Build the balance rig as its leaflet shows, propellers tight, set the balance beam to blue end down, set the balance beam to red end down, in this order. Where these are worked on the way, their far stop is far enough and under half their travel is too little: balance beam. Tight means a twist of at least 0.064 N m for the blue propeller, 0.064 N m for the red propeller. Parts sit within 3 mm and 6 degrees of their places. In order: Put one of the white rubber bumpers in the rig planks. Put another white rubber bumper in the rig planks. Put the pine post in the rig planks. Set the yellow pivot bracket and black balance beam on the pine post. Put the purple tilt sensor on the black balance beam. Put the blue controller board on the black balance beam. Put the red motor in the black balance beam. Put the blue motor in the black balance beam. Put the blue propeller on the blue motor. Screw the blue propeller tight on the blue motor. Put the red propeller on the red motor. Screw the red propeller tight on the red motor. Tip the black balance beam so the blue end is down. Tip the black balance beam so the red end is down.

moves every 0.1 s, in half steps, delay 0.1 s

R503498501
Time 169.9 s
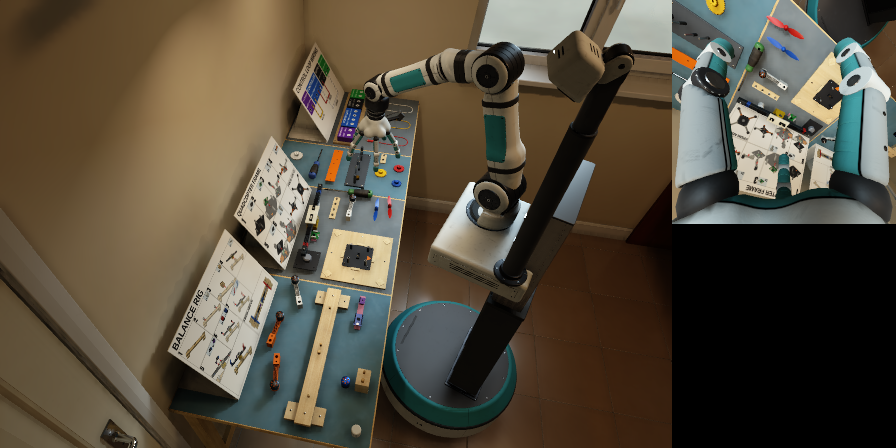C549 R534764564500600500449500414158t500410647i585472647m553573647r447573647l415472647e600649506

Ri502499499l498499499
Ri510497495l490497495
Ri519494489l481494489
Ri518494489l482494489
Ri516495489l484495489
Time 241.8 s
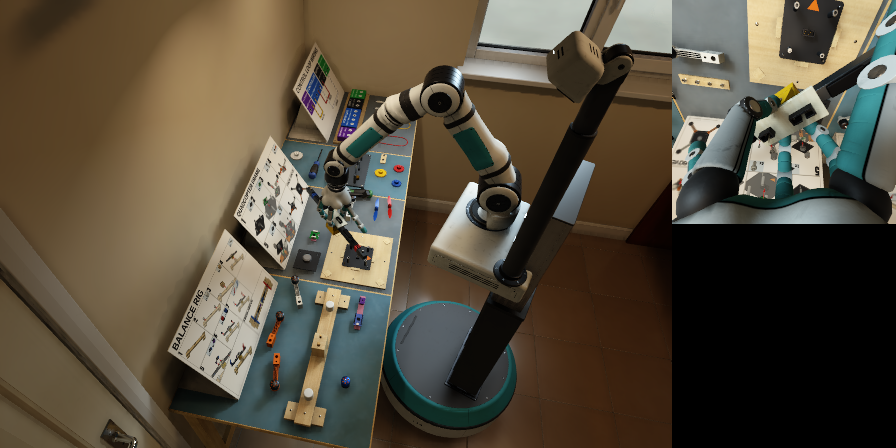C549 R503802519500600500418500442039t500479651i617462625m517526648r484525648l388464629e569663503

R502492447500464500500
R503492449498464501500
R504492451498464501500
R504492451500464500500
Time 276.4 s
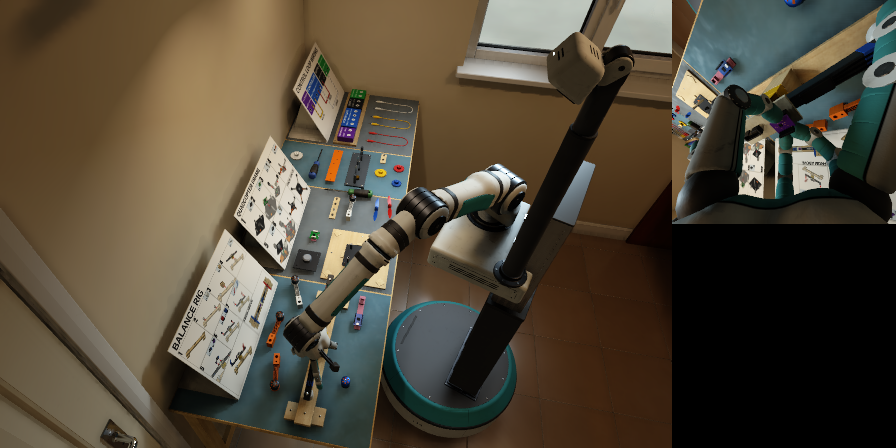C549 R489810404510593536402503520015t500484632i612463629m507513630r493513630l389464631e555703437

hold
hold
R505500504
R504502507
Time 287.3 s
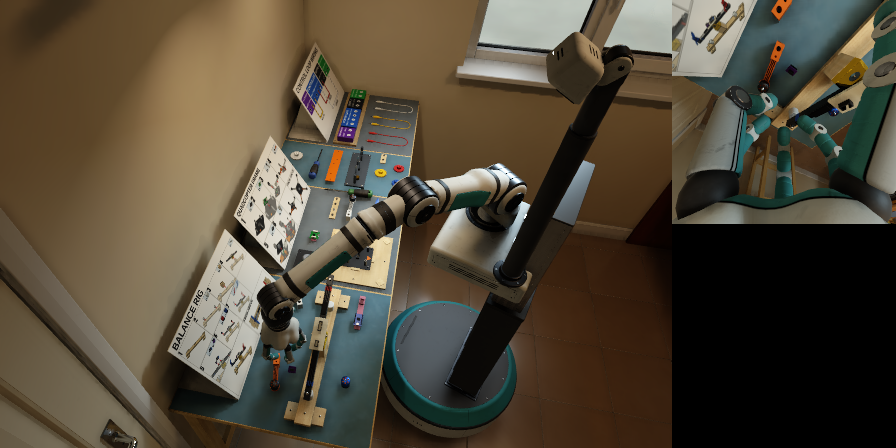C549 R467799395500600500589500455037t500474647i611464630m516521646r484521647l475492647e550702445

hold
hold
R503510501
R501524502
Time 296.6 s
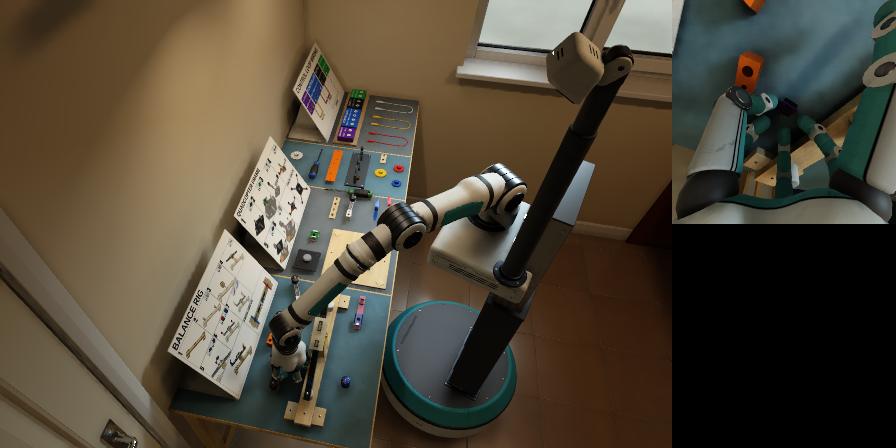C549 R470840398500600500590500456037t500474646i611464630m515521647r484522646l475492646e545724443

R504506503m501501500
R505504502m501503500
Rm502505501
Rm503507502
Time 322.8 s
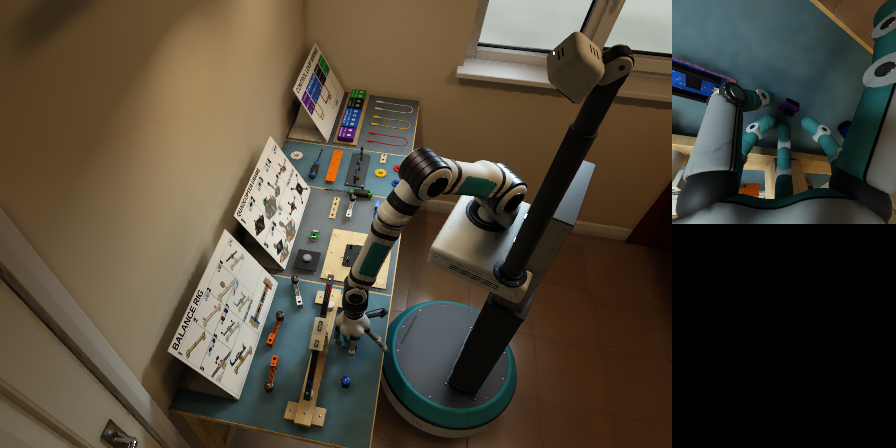C549 R516840420497598482439484422041t500467647i611464630m519526647r489516647l482494646e555686452

hold
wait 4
R503498501502498499500
R502500499504498498500
R503502496507498496500
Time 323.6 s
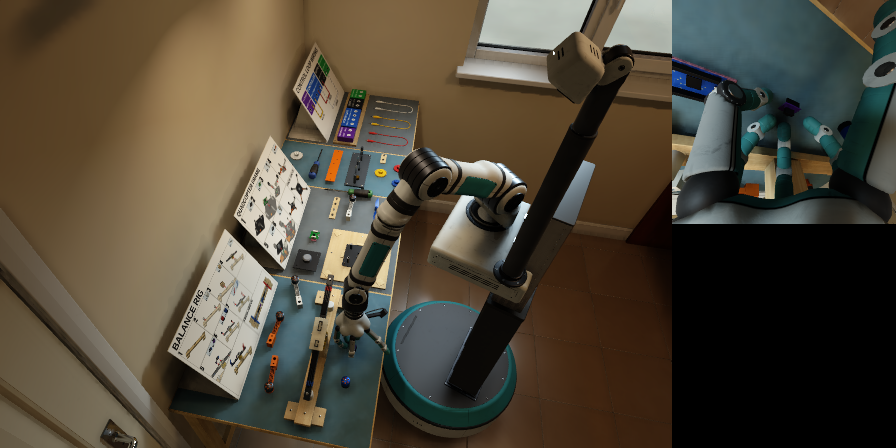C549 R516840420498598483439485422042t500466647i611464630m520528647r489515647l483495646e555686452

R503502496512496496500
R504502494512496496500
R504502494512496496500t500499500
R503502496511496495500
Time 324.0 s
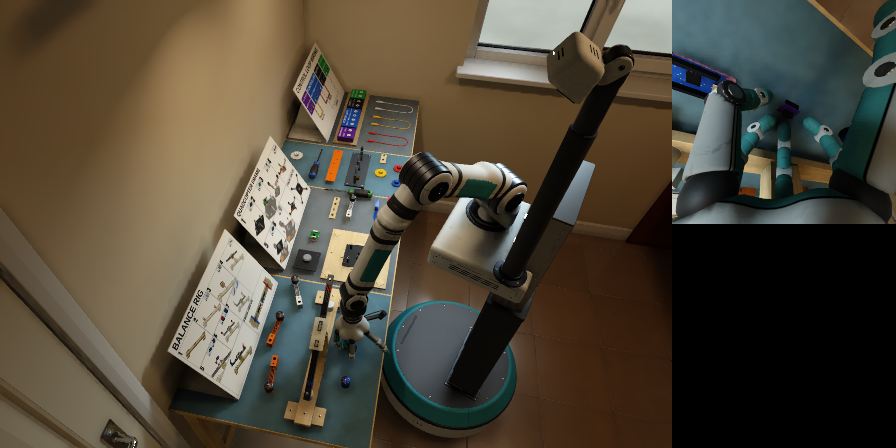C549 R516841419501599490441492420042t500466647i611464630m520528647r489515647l483495646e556688449

R504500498511496495500
R504500498508498498500
R502500499506498499500
Rr500500499
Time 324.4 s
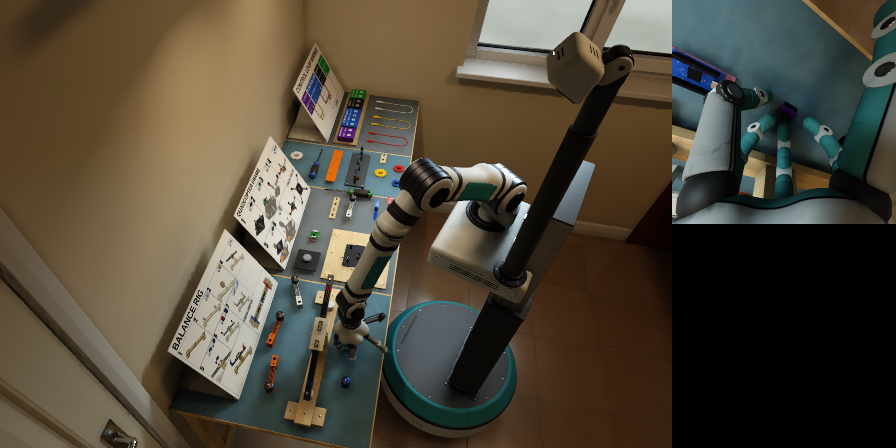C549 R516842418504600497443500418043t500465647i611464630m520528647r489515647l483495646e556690447

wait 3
Rr500500501l500499501
Rl499499501
R500500500
hold
hold
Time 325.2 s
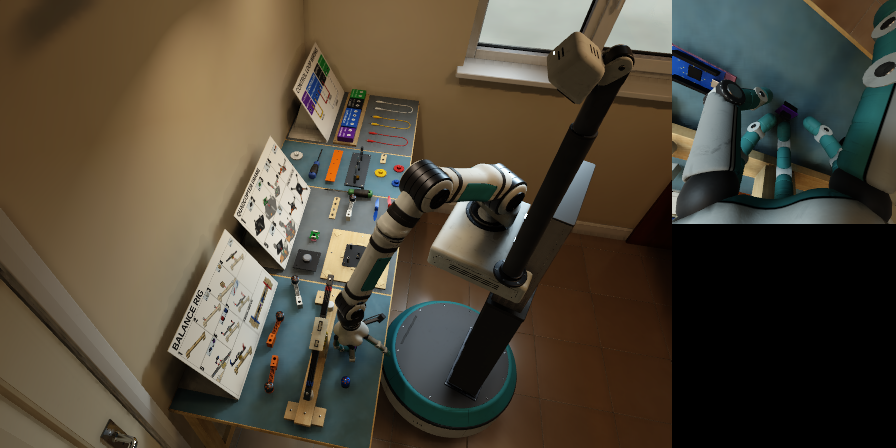C549 R516842418505600499443502418042t500465647i611464630m520528647r490514646l483494646e556690446

R504500500r498502501l497500501
R508500498l497501502
R513500498r498503501l496501501
R514498497l498501501
R518494495r500501500l500499500
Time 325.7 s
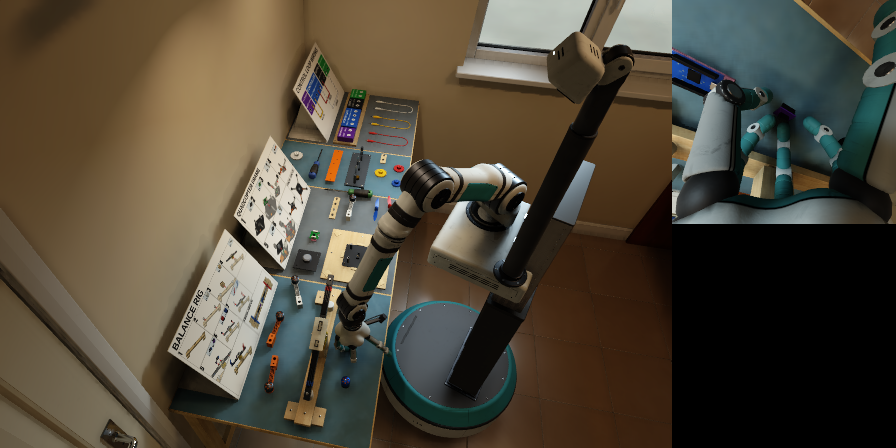C549 R518841418504600499443502418044t500465647i611464630m520528647r488516647l480495647e556690446

R521488496r502499499l503499499
R521486496l503499499
R521488496
R519488497r500499500
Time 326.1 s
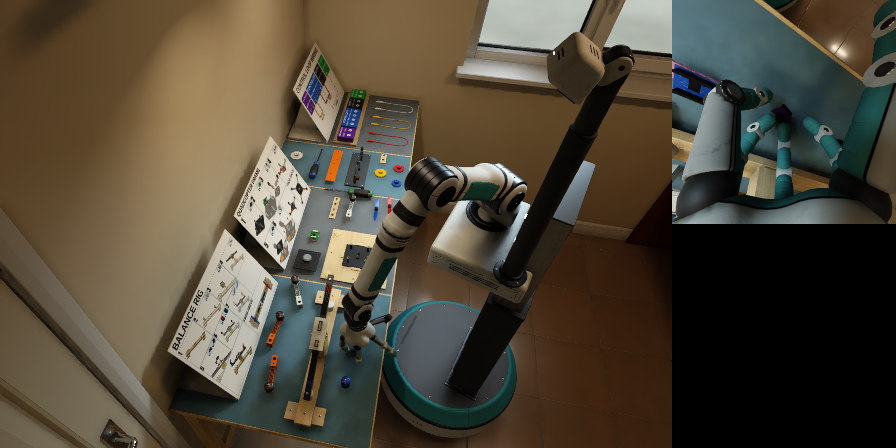C549 R522839416505600499443502418043t500465647i611464630m520528647r489516647l482494647e559687445

R519488497
R519490497
R516492496
R513494495
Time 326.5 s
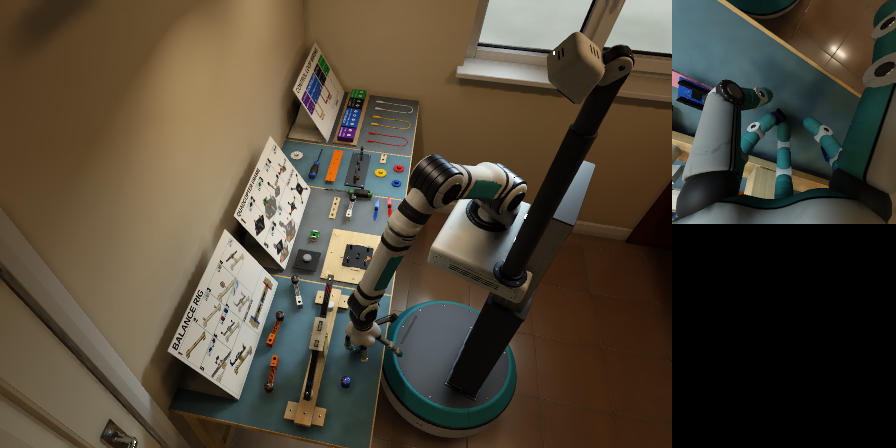C549 R525837416505600499443502418043t500465647i611464630m520528647r489515647l483494647e561685445

R514494497
R514494497
R513494498
R510492497
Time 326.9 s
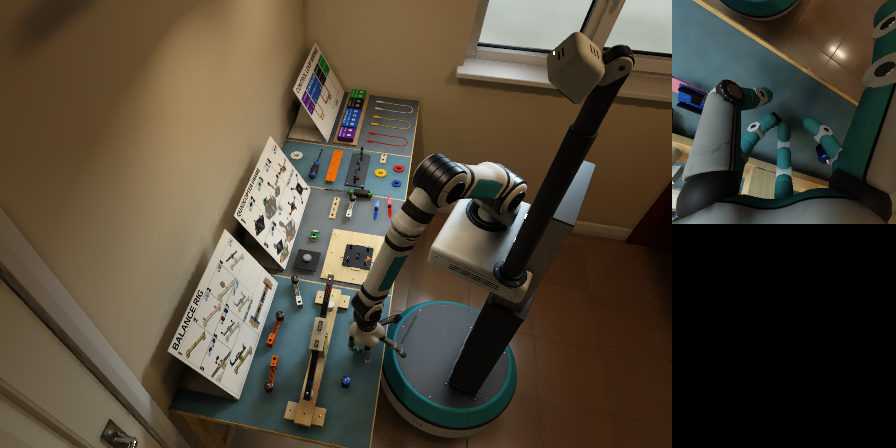C549 R528837415505600499443502418043t500465647i611464630m520528647r489515647l483494647e563683444

R505490497
R502492499
hold
hold
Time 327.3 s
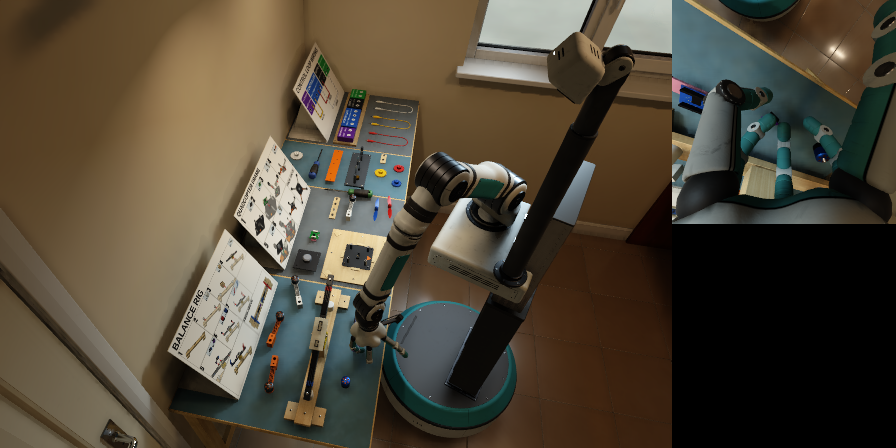C549 R529835414505600499443502418043t500465647i611464630m520528647r489515647l483494647e564682444

Ri496502504r495506500l493498500
Ri488504509
R503498501i485505510l493498500
Ri485505510r498503500
Ri484505508
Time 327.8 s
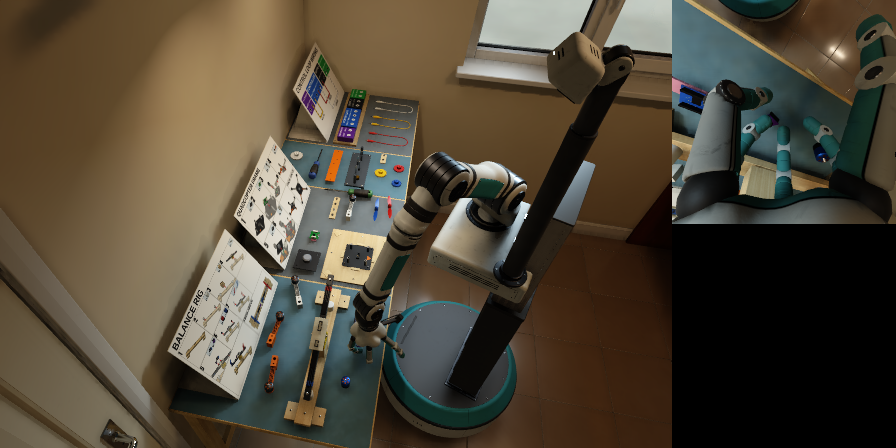C549 R529835414505600499443502418047t500465647i599468638m520528647r485520647l476492647e564682444

Ri484505507
Ri484505507
Ri483506505
Ri483506504
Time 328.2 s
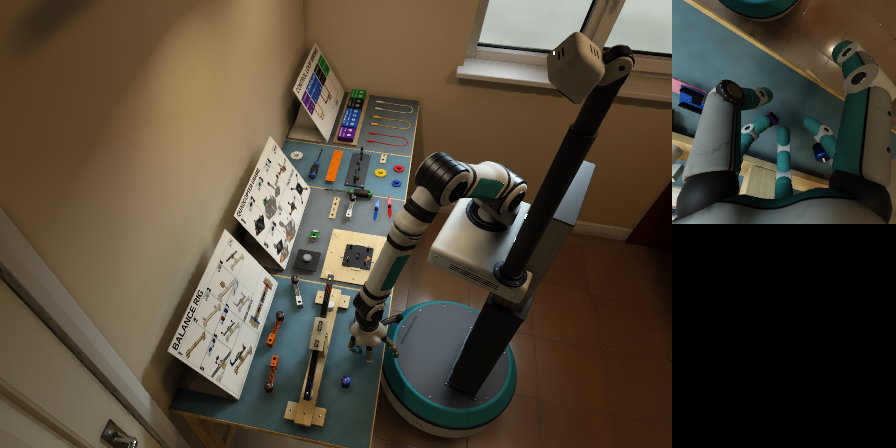C549 R529835414505600499443502418048t500465647i581473647m520528647r484521647l475492647e564682444

Ri483506503
Ri483505502
Ri483505501
R501498502i483505500
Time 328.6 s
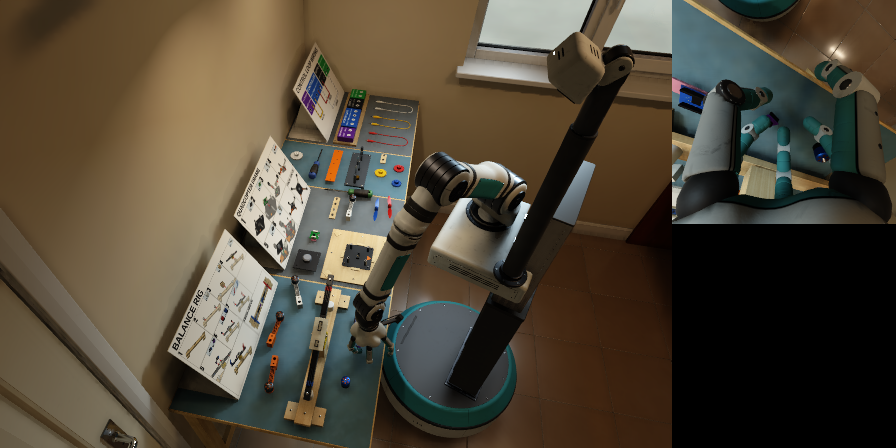C549 R529835414505600499443502418048t500465647i561480651m520528647r484521647l475492647e564682444

R497498504501504502500i483506499
R494498505502506504500i484506498
R488498508501510506500i485505498
R484498508502514508500i487504498
